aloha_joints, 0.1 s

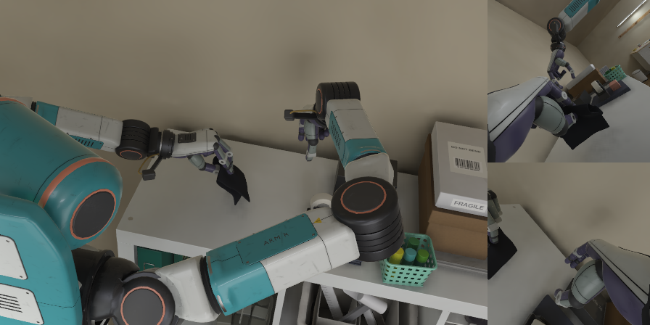R joints -44 119 45 88 108 -50 4, 577 -373 174, 0 0 -100, 97 25 0, 54, tips 15 13 122, 24 82 123, 6 82 123, -9 32 78, -18 32 71. L joints 94 18 -109 89 64 11 28, 530 -207 103, 18 -68 -71, -18 69 -70, 0, tips 16 -38 121, 25 -52 121, 6 -51 122, -8 -28 64, -17 -31 56. Torso joints 575. Camera -514 -383 1004, 76 10 -64, 20 -98 8
[1.632, 0.309, -1.899, 1.547, 1.124, 0.186, 0.486, 0.00, 0.016, -0.038, 0.121, 0.025, -0.052, 0.121, 0.006, -0.051, 0.122, -0.008, -0.028, 0.064, -0.017, -0.031, 0.056, -0.768, 2.080, 0.778, 1.532, 1.884, -0.877, 0.076, 0.58, 0.015, 0.013, 0.122, 0.024, 0.082, 0.123, 0.006, 0.082, 0.123, -0.009, 0.032, 0.078, -0.018, 0.032, 0.071, 0.575]

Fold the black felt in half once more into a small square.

[1.632, 0.307, -1.899, 1.548, 1.123, 0.186, 0.487, 0.00, 0.023, -0.080, 0.093, 0.016, -0.028, 0.107, 0.004, -0.031, 0.108, -0.009, -0.028, 0.064, -0.016, -0.031, 0.058, -0.767, 2.080, 0.777, 1.535, 1.882, -0.877, 0.081, 0.58, 0.015, 0.013, 0.122, 0.024, 0.082, 0.123, 0.006, 0.082, 0.123, -0.009, 0.032, 0.077, -0.018, 0.032, 0.070, 0.575]
